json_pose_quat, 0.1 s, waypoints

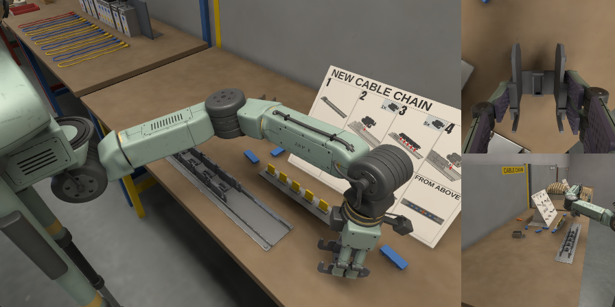R 549 -496 68, 0 -1 -100, -81 -59 0, 57. Base. Camera 182 -585 643, 47 57 -67, 75 -67 -4
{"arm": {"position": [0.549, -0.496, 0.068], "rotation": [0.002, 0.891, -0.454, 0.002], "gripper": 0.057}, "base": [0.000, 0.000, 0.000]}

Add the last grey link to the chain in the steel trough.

{"arm": {"position": [0.546, -0.475, 0.100], "rotation": [0.001, 0.926, -0.377, 0.002], "gripper": 0.048}, "base": [0.000, 0.001, 0.000]}
